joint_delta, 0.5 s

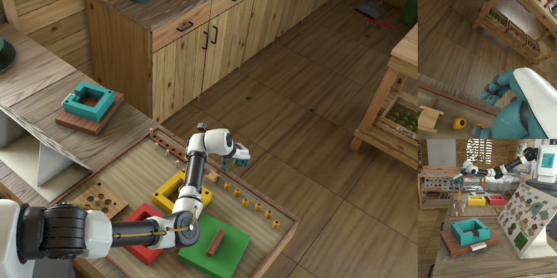R joints 21 51 74 22 -76 44, 448 -660 133, -4 1 -100, 56 -83 -3, 41, tips 15 19 125, 23 75 126, 6 75 126, -10 40 66, -21 39 60. Torso joints 459. Base. Camera -503 -365 1288, 68 -14 -72, -11 -99 10

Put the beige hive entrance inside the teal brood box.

R496455504493559437530t500485500i500515500m500515500r500500500l500501500 B500500500
